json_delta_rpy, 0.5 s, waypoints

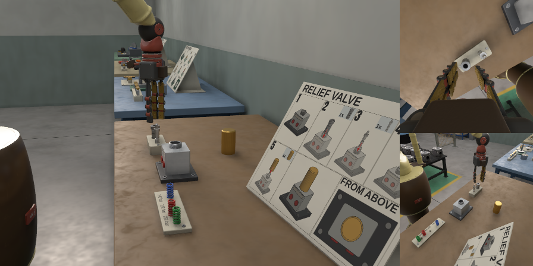R 481 402 961, 0 0 -100, -40 -91 0, 48. Camera 555 -854 1250, 6 96 -27, 100 -6 0

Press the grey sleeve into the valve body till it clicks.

{"arm": {"position": {"x": 1.0, "y": 1.1, "z": -25.2}, "rotation": {"roll": 0.6, "pitch": -0.1, "yaw": 0.0}}}
